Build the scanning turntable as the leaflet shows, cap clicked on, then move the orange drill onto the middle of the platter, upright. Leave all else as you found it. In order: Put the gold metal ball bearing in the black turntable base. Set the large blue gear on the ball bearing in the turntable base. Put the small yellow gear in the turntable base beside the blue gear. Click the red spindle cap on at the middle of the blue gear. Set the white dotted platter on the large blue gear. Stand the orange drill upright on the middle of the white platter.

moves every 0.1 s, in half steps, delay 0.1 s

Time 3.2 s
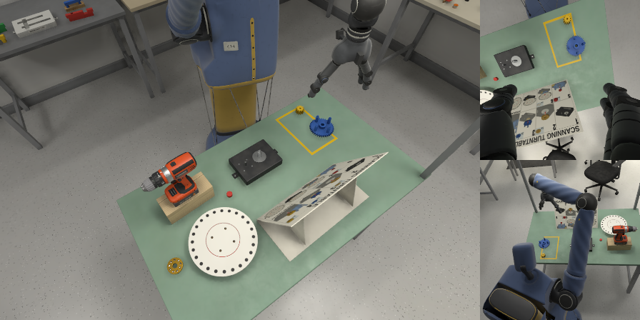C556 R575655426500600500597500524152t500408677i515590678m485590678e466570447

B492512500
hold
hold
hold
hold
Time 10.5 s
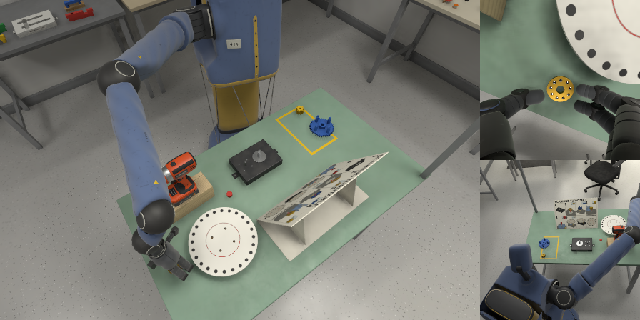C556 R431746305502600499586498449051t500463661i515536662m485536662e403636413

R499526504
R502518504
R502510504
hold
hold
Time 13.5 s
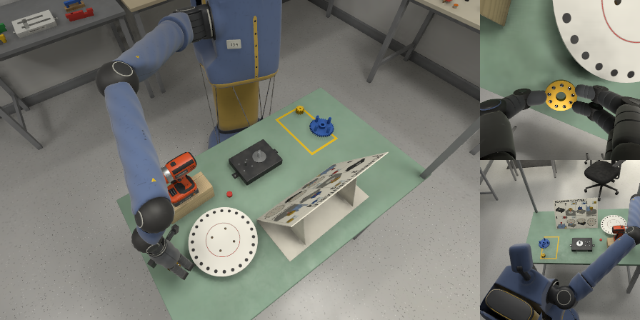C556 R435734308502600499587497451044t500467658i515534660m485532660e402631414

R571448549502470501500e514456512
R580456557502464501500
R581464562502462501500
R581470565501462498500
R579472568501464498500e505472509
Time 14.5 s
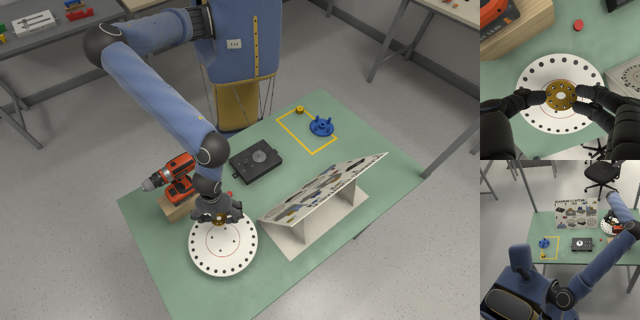C556 R475721342502600500599498516044t500467658i515533660m485532660e401609423

R566484584503464500500
R563488587501462498500e509480508
R561488590501462498500e511478509
R559488591503462500500e510482506
R556492591502464501500e512486505
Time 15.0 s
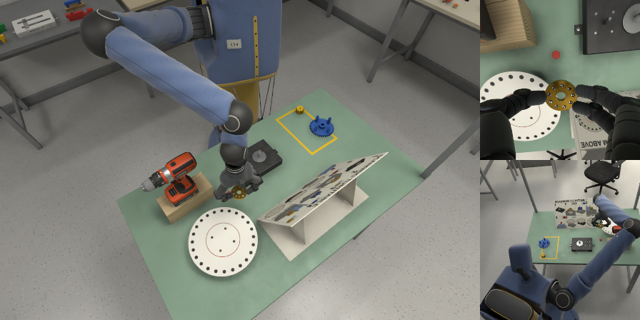C556 R493718368501600501585498552044t500467658i515533660m485532660e403602426

R551496595500464500500e509486505
R546496598501462498500e506486505
R543496601503462500500e506488505
R540500601503464500500e510490503
R534506599503464500500e509492502
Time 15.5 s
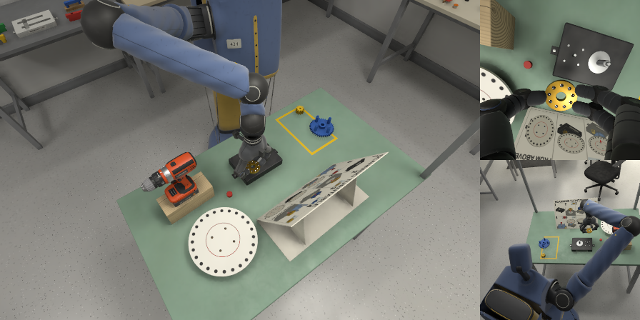C556 R503718392500600501565499576044t500467658i515533660m485532660e406596428

R528510594503466500500e507496501
R520516582503472500500e507502498
R516520565503478500500e507506495
R513520547501486498500
R509520533501494498500
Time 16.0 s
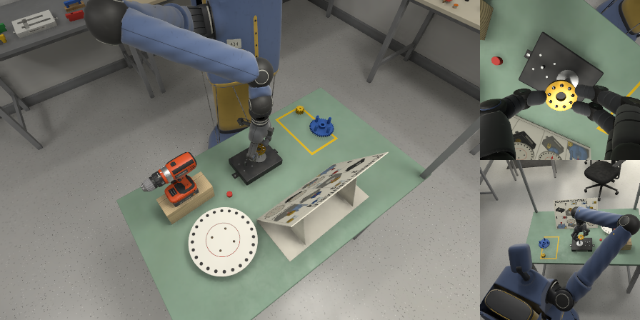C556 R509723412500600501544499590043t500467658i515532660m485532660e408595428

R506516521
R504510511
R502508507
R503508505
R502504504t500517493i500487496
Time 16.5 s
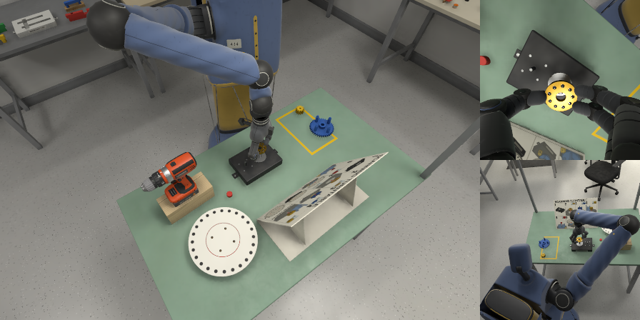C556 R509728415501600502544498590043t500467659i515532660m485532660e409598427

R502500504
hold
hold
hold
R500506503499498502500
R499516502497498500500
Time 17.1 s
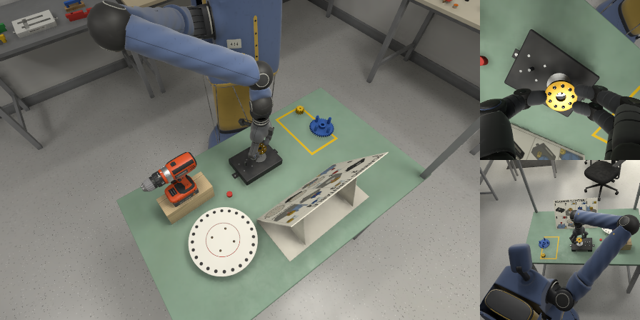C556 R509728415500600502543498590043t500467659i515532660m485532660e409599426

R499518502497500500500
R500512503
R502512504
R500518503e505510494
R499528504
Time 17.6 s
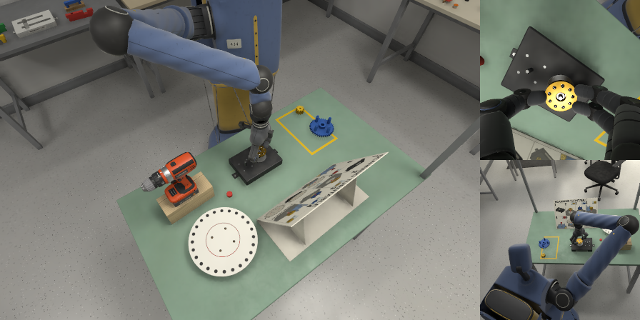C556 R509734414500600501543499590043t500467659i515532660m485532660e410601425

R501532506
R501528506
R499520504
R499510504
hold
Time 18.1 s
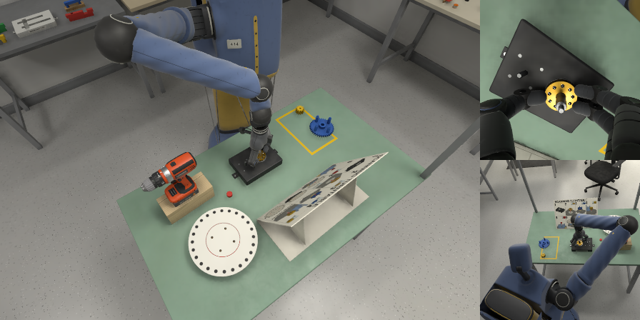C556 R509740414500600501543499590043t500467659i515532660m485532660e411605422

hold
Rt500509496i500493498m500493498
Rt500501500i500499500m500499500
Rt500498500i500501500m500501500
Rt500497500i500503501m500503501
Rt500497501i500504503m500504503
R502502504t500496504i500504505m500504505
Rt500497505i500504505m500505506
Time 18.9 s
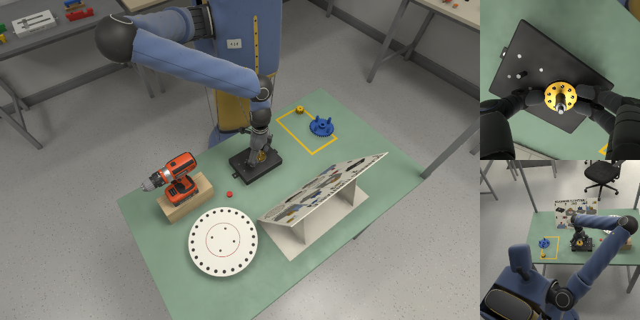C556 R509740415500600501543499590052t500462660i515536663m485537663e411605422

Ri500502503m500502504
Rt500500501m500503503
hold
R502494504i500502501
R502480504m500504502
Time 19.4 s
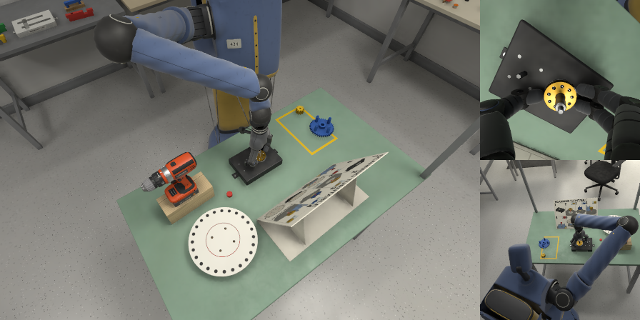C556 R509740415500600501543499590053t500461663i515537665m485536665e411605422

R502460504t500499501e497476513
R502444504i500500499m500500499
R502446504t500500501
R500460503m500499498
R500474500m500499499
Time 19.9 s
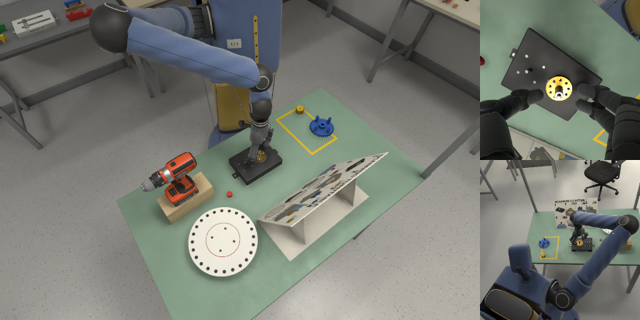C556 R509729415500600501543499590056t500460664i515538665m485539666e409598427

R503488500
hold
hold
hold
Rt500497502i500502502m500502502
Rt500486510i500512509m500512509
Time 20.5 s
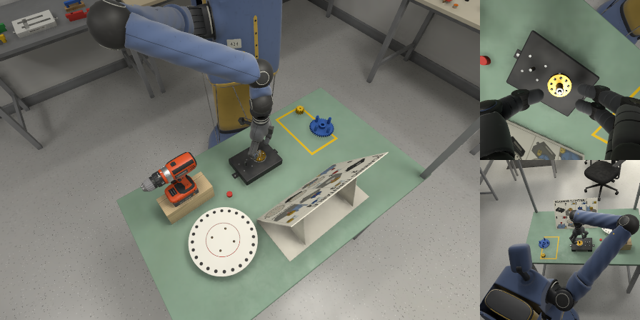C556 R509727415500600501543499590056t500460664i515539665m485538666e409597427

Rt500467514i500533514m500533514
Rt500457511i500540512m500540512
Rt500463504i500535505m500535505
hold
Rt500490498i500512498m500512498
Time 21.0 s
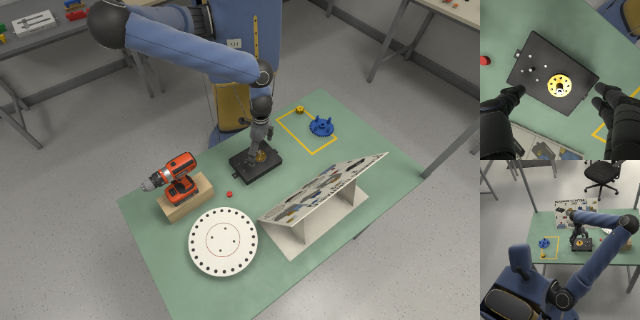C556 R509727415500600501543499590151t500411678i515584679m485584679e409597427

Rt500495499i500506499
Rt500497499m500504499
R512492510t500500499
R533480523t500501500
R557474537499498502500e551482501
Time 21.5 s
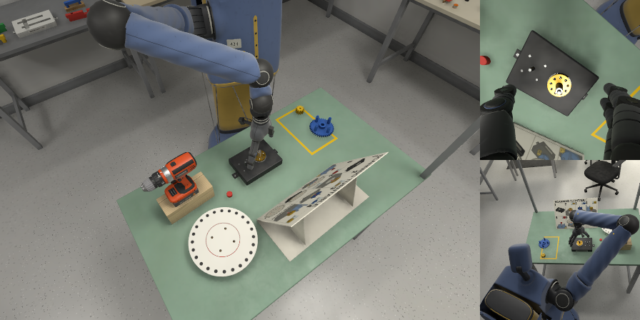C556 R511726416500600501543499590152t500408676i515591678m485590678e412596427

R577474551499494502500e571478502
R592478559500492500500t500509500i500491500m500492500e581484500
R595482558500492500500t500512500i500488500m500488500e584490500
R595484558500492500500t500511500i500489500m500489500e588492501
R593484554501492498500t500509499i500489499m500489499e586494504
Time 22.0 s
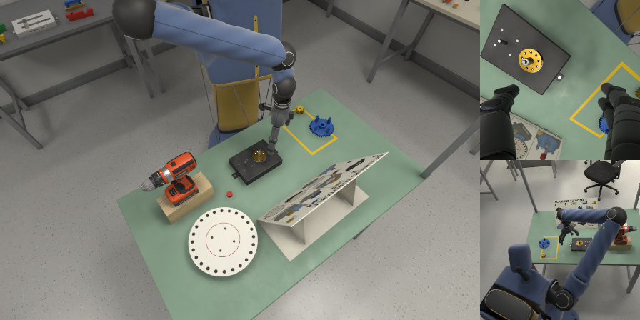C556 R533720430499600500538500592141t500417677i515581678m485581679e435591428

R592486556501492498500t500507500i500489500m500489500e586496507
R593488560500490500500t500507500i500489500m500489500e589498509
R594492563500492500500t500506500i500488500m500488500e592502512
R594496563498492499500t500507500i500488500m500488500e589504515
R592500561500492497500t500507500i500488500m500489500e590506518
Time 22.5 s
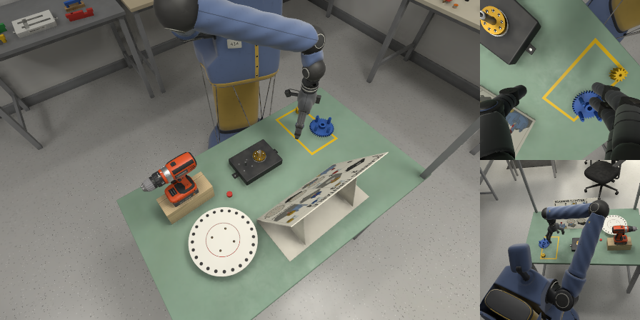C556 R559718446499600500531500595114t500428677i515564678m485565678e462589432

R592506559501492498500t500508500i500488500m500488500
R589520556500492500500t500509500i500488500m500488500
R583536551500492500500t500509500i500488500m500488500
R563542537500494497500t500509500i500495500m500490500e570532509
R536542520t500509500i500495500m500495500
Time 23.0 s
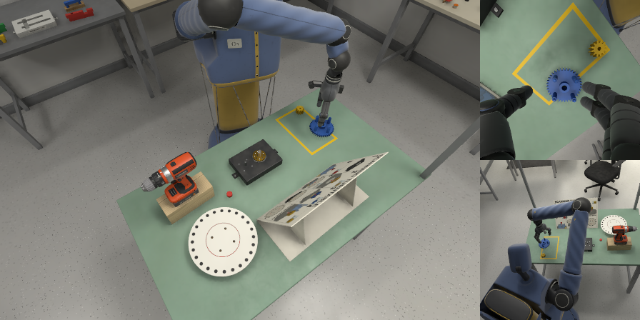C556 R584725461499600500523500597082t500442677i515546678m485546678e486595437

R512530510t500509500i500496500m500497500
R502512504t500510500m500498500
R500500503t500502500m500496500
R500498503500500500500t500509499i500491499m500491499
Rt500501500i500499500m500499500
